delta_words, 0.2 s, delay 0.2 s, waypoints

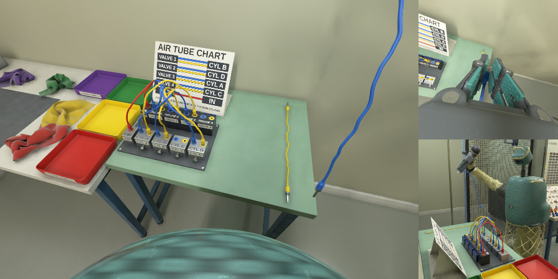R 324 67 431, 17 75 64, 97 0 -26, 12. Camera 1445, 0 76 66, 100 0 0

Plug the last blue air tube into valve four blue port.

R left 59 up 6 away 19 tipaway 1 tipright 1 close 12
